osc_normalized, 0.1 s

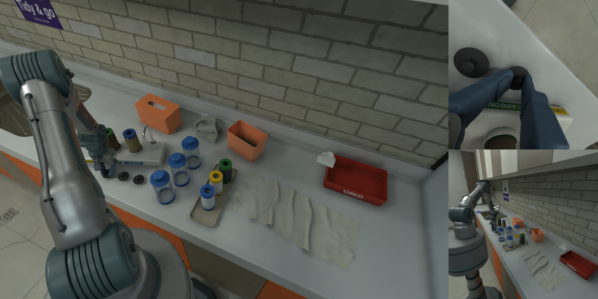R 294 502 30, -9 16 -98, -49 85 18, 20. Base. Camera 49 -263 901, 56 33 -76, 53 -85 1

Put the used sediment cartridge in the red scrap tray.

[0.000, 0.000, 0.000, 0.000, 0.000, 0.000, 0.42, 0.000, 0.000, 0.000]
